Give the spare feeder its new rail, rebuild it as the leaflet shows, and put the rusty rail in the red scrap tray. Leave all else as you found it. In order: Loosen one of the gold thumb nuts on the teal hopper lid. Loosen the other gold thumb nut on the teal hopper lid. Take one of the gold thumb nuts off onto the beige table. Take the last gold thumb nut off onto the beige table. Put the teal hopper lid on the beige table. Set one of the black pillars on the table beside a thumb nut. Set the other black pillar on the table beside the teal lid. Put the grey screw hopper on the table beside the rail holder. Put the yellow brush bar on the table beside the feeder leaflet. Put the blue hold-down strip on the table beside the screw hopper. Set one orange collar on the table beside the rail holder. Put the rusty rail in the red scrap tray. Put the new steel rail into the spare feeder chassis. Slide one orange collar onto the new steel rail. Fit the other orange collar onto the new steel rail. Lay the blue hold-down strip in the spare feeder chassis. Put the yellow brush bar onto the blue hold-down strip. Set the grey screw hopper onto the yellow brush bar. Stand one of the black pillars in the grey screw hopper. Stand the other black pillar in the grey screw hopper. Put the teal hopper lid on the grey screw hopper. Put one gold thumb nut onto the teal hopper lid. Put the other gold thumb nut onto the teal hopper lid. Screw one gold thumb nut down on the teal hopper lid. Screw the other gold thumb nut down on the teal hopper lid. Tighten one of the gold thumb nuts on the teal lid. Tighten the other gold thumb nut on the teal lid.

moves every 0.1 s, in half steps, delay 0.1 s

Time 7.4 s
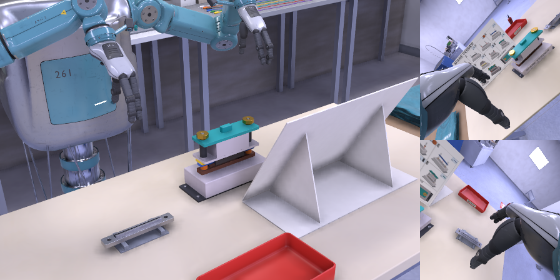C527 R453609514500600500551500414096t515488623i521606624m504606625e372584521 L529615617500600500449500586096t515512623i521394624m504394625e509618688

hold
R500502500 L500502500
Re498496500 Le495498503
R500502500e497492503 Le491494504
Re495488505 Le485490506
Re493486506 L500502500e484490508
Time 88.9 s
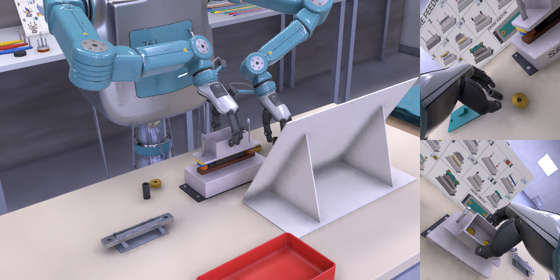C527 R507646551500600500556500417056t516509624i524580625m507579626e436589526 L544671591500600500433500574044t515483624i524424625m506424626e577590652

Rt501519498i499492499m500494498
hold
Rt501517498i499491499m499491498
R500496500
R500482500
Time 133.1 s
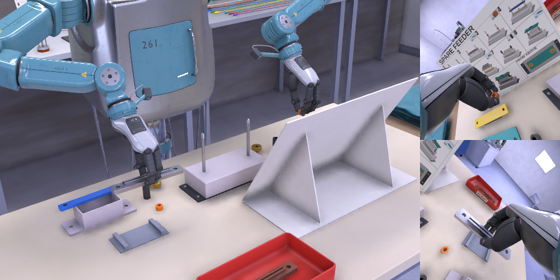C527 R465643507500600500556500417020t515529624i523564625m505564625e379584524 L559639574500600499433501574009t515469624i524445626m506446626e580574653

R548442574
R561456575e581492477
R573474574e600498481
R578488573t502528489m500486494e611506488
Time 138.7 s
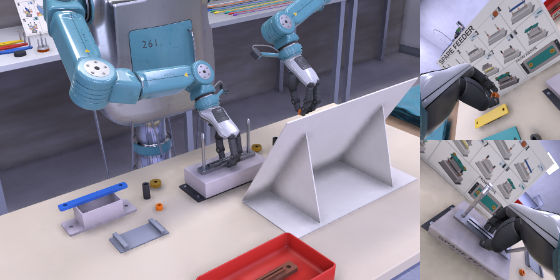C527 R508662551500600500556500417024t515526624i523566626m506566626e433602531 L559639574500600499433501574009t514469624i524445626m506446625e580574653

R500440500t500494500i500506500m500507500
R500420500t501496500m500505500e507460486
R500416500t501499500m500502500e509454485
R500414500e507454488
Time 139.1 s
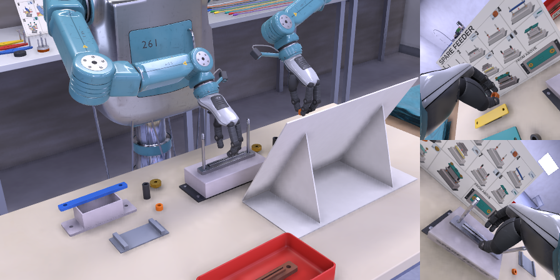C527 R508649551500600500556500417036t515521624i523572626m506573626e434594528 L559639574500600499433501574009t514469624i524445626m506446625e580574653

R495416497e503458489
R475432484500502500500e481464482
R452452467500504500500e452472475
R431474449500506500500e422480470
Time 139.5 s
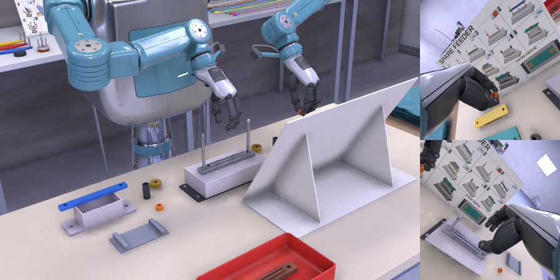C527 R504634549500600500555500417036t515522624i523572626m506572626e430587524 L559639574500600499433501574009t514469624i524445626m506446625e580574654

R419492442500506502500 Lt501484495i497513495m500505498
R416504439500506502500
R419514440500506500500
R426534443500506500500
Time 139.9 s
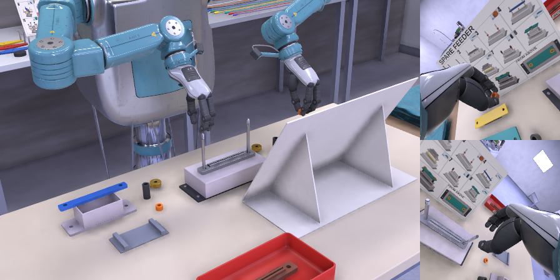C527 R487632536500600500552500414036t515522624i523572626m506572626e408586520 L559639574500600499433501574009t513469624i524445626m506445626e580574654

R435556448500508502500
R444572452500508500500e429518512
R450580457500506500500e437518514
R453584460500506500500e448522515
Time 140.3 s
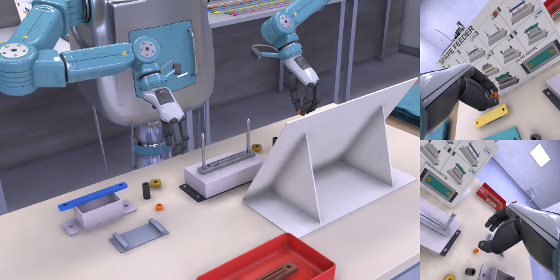C527 R474645525500600500547500412036t515522624i523572626m506572626e391589522 L559639574500600499433501574009t513469624i524446626m506445626e580574654

R458584465500506500500e461524516
R471576476500504500500
R484564487 Lt504484495m500506497
R495538497
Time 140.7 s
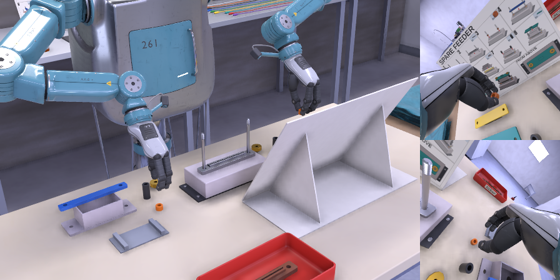C527 R466662519500600501544501410036t515522624i523572626m506572626e386595525 L559639574500600499433501574009t513469624i524446626m506445626e580574654

R500512500
hold
R500500500
hold
hold
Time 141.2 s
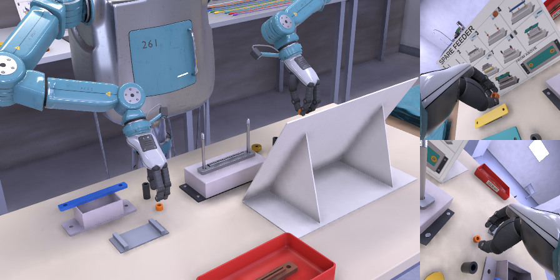C527 R466665519500600500544500410036t515522624i523572626m506572626e386596525 L559639574500600499433501574009t513469624i524446626m506445626e580574653

R500518500t500503500i500498500m500498500
R502534501t500509498i500495499m500495498
R500540502t500504499i500498499m500498499
R500536500t500499500i501500500
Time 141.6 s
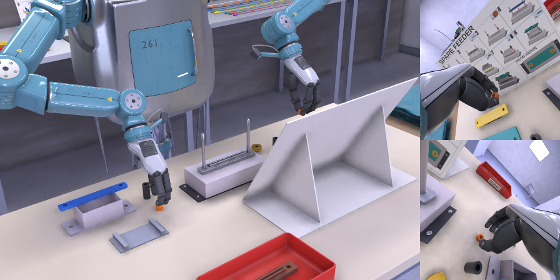C527 R466670519500600500544500410026t515527623i523569625m506569624e387598526 L559639574500600499433501574009t513469624i524446626m506445626e580574653

R500528500i500502501m500501501
R500518500
hold
R500502500
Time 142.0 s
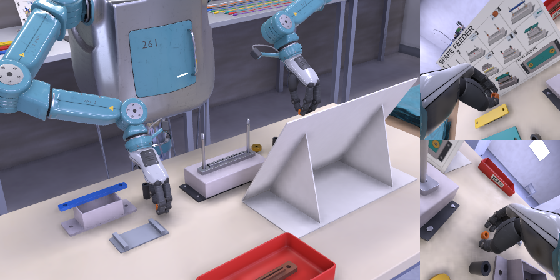C527 R466675519500600500544500410032t515524624i524571626m506570625e387601527 L559639574500600499433501574009t513469624i524446626m506445626e580574653

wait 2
Rt500505500i500493499m500495500
hold
Ri500494500m500495500
Rt500504500i500496500m500495500
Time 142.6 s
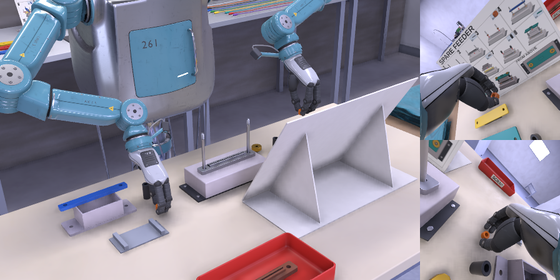C527 R466675519500600500544500410022t515528624i524564625m506565625e387601527 L559639574500600499433501574009t513469624i524446626m506445626e580574653

Ri500496500m500495500 Lt505484495
Rt500503500i500495500m500495500
Rt500503500i500495500m500495500
Rt500504500i500495500m500495500
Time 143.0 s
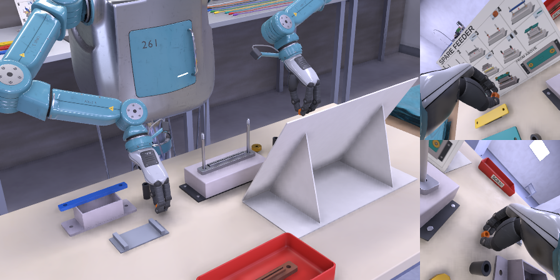C527 R466675519500600500544500410014t515531624i524560626m506560625e387601527 L559639574500600499433501574009t515469624i524445626m506446625e580574653

Rt500499500i500499500m500495500
Rt500502499i500498499m500499499
Rt501509498i499496499m500497498
Rt501515496i499494498m500496497
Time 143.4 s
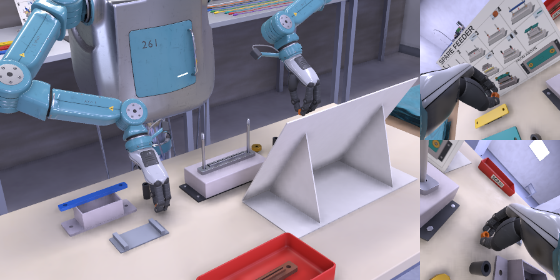C527 R466675519500600500544500410012t515531624i524558625m506557625e387601527 L559639574500600499433501574009t515469624i524445626m506446625e580574653

R500490500t501512497i499495498m500496498 Lt502484495
R500470500i499493498m500495498e498482492
R502448500t501511497e496472491
R503428503e493466489
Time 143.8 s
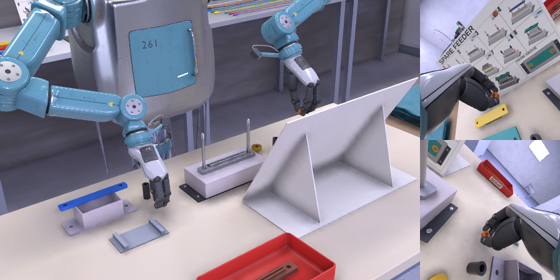C527 R466669519500600500544500410010t516533624i524558626m506557625e387597526 L559639574500600499433501574009t514469624i524445626m506446625e580574653

R511414510500502500500m500494498e501466487
R522410521t501513496i498493497e519470485
R537412530500502500500t501514495i498492497m500493497e539476484
R544416536500504500500t501516495e558478483
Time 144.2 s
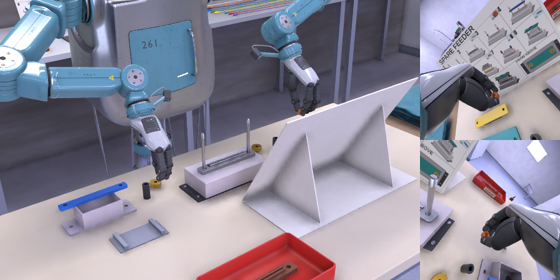C527 R470650523501600500543500410010t516533624i524558625m507557625e390591523 L559639574500600499433501574009t514469624i524445626m506446625e580575653

R550422541500506502500
R550424543500506502500t501515495
R557436547
R567458553500504500500
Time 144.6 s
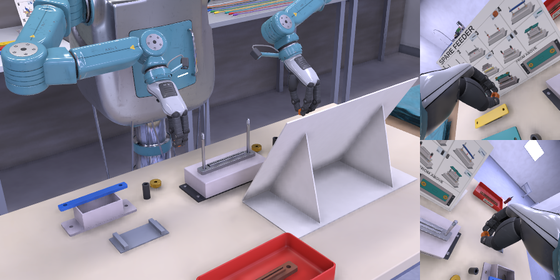C527 R482634532500600500540500408009t516533624i524558626m507557625e407587520 L559639574500600499433501574009t514469624i524445626m506446625e580574653

R565484552e595498509
R552508540500502500500
R533516523500502500500
R513510509
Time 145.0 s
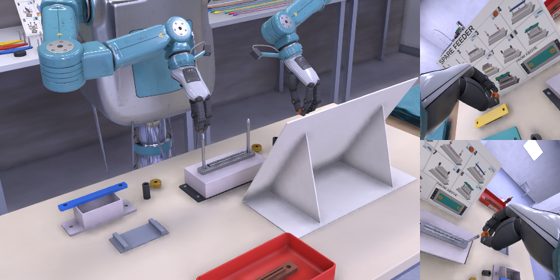C527 R493634541500600500538500407009t516533624i524558626m507557625e423588522 L559639574500600499433501574009t514469624i524445626m506446625e580574653

R502502501
hold
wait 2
R500504502
R500508502
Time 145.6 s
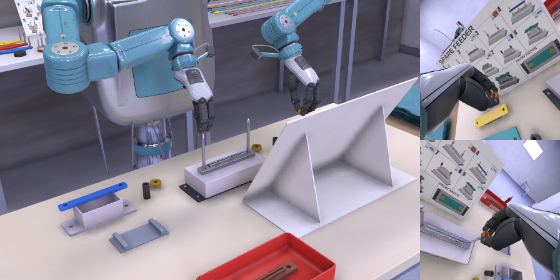C527 R493634541500600500538500407009t516533624i524558626m507557625e423589523 L559639574500600499433501574009t514469624i524445626m506446625e580574653

R500512502
R500512500
R500512500
R500512500
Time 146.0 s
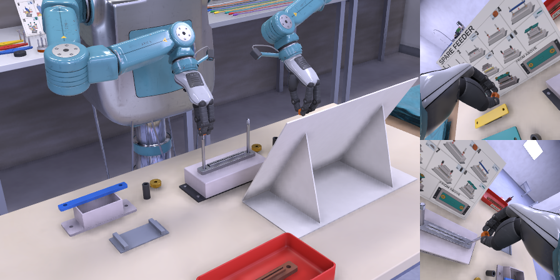C527 R493637541500600500538500407009t516533624i524558626m507557625e423590523 L559639574500600499433501574009t514469624i524445626m506446625e580574653

R500508500
hold
hold
R500528500
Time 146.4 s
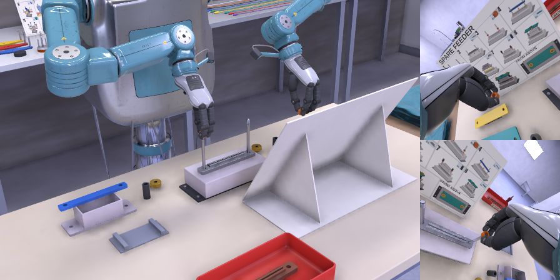C527 R493638541500600500538500407009t516533624i524558626m507557625e423591523 L559639574500600499433501574009t514469624i524445626m506446625e580574653

R500556500
R500568500
R500568500e496526509
R500566500
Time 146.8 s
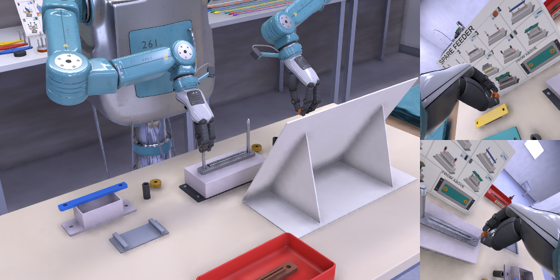C527 R493651541500600500537500407009t515533624i524558626m507557625e422597525 L559639574500600499433501574009t514469624i524445626m506446625e580574653

R500558500
R500540500t502515495
R500520500
R500508500
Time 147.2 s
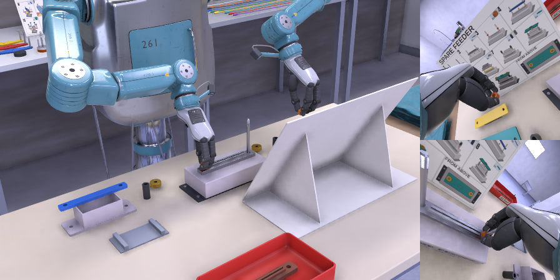C527 R493660541500600500538500407009t516533624i524558626m507557625e421601527 L559639574500600499433501574009t514469624i524445626m506446625e580574653

hold
hold
Rt501508498i499496499m499496498
Rt500501500i500501500m500500501
Rt500499500m500501500
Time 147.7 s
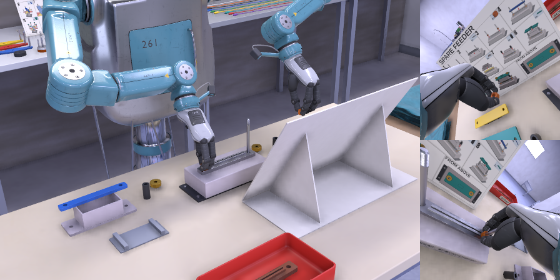C527 R493660541500600500538500407010t516532624i524558626m506557625e421601527 L559639574500600499433501574009t514469624i524445626m506446625e580574653

Rt500499500i500502500m501502500 Lt501484495i497513494m500504498
Rt500498500i500502500m500503500
R500496500t500498500i500503500m500503500
R500468500t500491500i500510500m500512500
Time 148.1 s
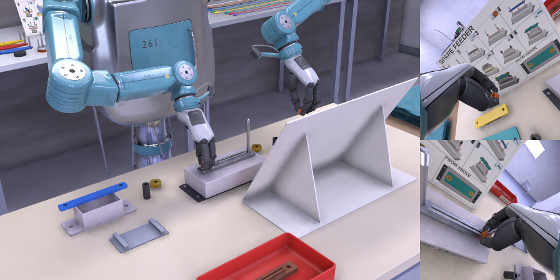C527 R493660541500600500538500407015t515530624i524560626m507559626e421601527 L559639574500600499433501574009t512469624i524446625m506445626e580574653

R500438500t500490500i500511500m500513500e503468487 L498498499t505484496m500506498
R500420500t500494500m500510500e506458484 L482494494
R500414500e507458486 L464488489500498500500
R496412499e503458487 L444482483500496500500
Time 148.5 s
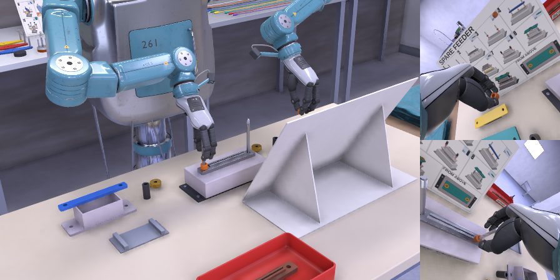C527 R493647541500600500538500407035t515522624i524571626m507572626e422594524 L556638573500600499433501574009t513470624i524447625m506445626e580574650

R488418493e493458487 L428476477500496500500
R458446480500496500500e455468485 L416474472500496500500
R427476465500494502500e411480482 L412474469502494500500
R409502457500492502500e381488487 L409482467
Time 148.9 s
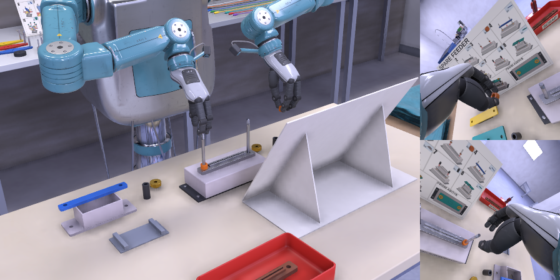C527 R487632538500600500539500408035t515522624i524571626m507572626e413587520 L541633568500600499430501572009t513470625i524447625m506446626e575573633

R405518458500490500500e370492500 L413492466500496500500
R406528464500490500500e367494513 L431506472500496502500
R406532464500492500500 L453516479
R408536464500492500500 L477514489t505483495i497511496
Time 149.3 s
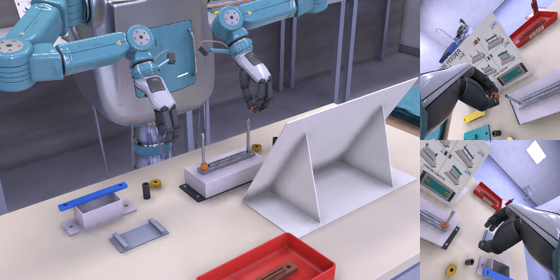C527 R467636530500600500546500411035t515522624i524571626m507572626e384585523 L524632561500600500428500569009t513470625i524447625m506446626e566575618

R408536464500490500500
R408534464500490500500
R407534466500492500500
R407536468500492500500 L500500500
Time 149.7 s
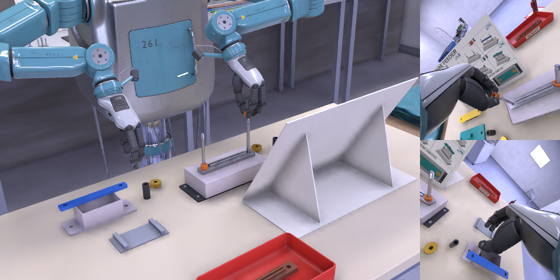C527 R447644522500600500552500414035t515522624i524571626m507572626e359581535 L522634561500600500428500569009t514470625i525446626m506446626e566575617

R412536469500492500500
R431540474500494500500
R457542484
R481528490500498500500
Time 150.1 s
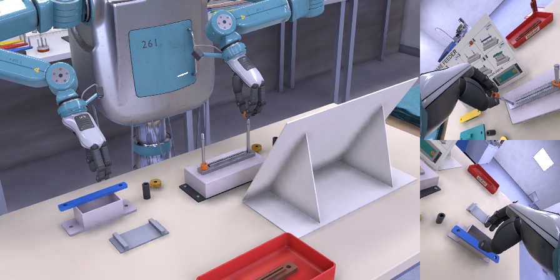C527 R430652516500600500556500417035t515522624i524571626m507572626e348576545 L522634561500600500428500569009t514470625i525446626m506446626e566575617

hold
R498500500
hold
hold
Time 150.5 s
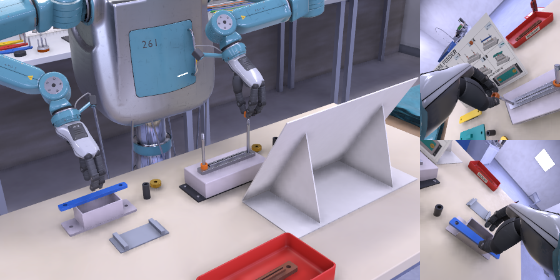C527 R429654515500600500556500417035t515522624i524571626m507572626e348576545 L522634561500600500428500569009t514470625i525446626m506446626e566575617

hold
R500518502500498500500 L501504498
R500534502 L503508497
R500540502500498500500 L501510498
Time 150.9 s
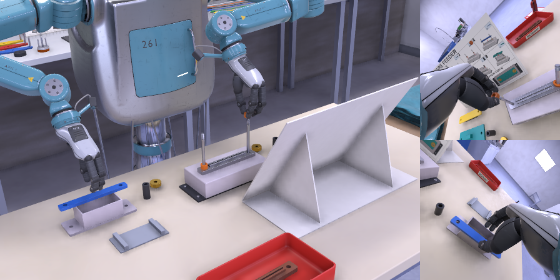C527 R429658516500600500557500418035t515522624i524571626m507572626e349578544 L522635560500600500428500569009t514470625i525446626m506446626e566576617

R500536502 L500510500
R500528500 L500512500
R500518500 L500512500t505483495i496513495m500506497
hold
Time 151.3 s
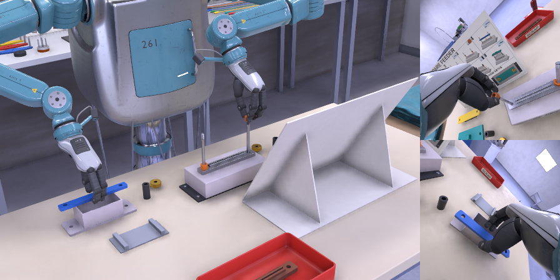C527 R429664516500600500558500418035t515522624i524571626m507572626e351580543 L522637560500600500428500569009t514470625i525446626m506446626e566577617

R500502500
hold
hold
L500528500
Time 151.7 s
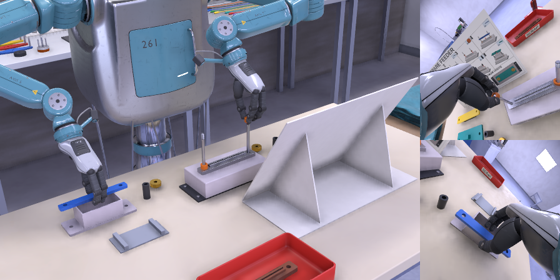C527 R429664516500600500557500418035t515522624i524571626m507572626e351580543 L522637560500600500428500569009t516470625i525446626m507446626e566577617

L500556500
L500568500e493534498
L500568500e491532496
L500566500e491534498
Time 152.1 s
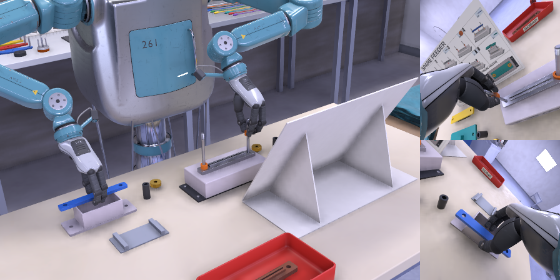C527 R429664516500600500557500418035t515522624i524571626m507572626e351580543 L523650560500600500428500569009t516470625i525446626m507446626e564584617

L498558500e491532498
L500540500
L500522500t502483495m499505498
hold
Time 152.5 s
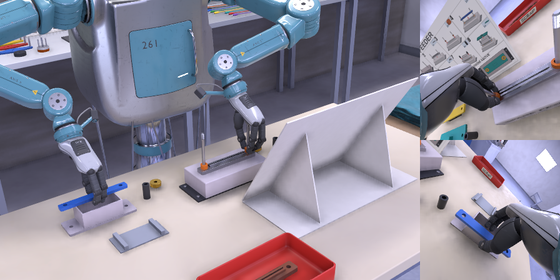C527 R429664516500600500557500418035t515522624i524571626m507572626e351580543 L522659560500600500428500569009t516470625i525446626m507446626e563589616

hold
hold
Rt500506500i500494500m500494500 Lt501491498i498506498m500502499
Lt501500500i500499500m501500500
Rt500506500i500494500m500494500 Lt500501500m500499500
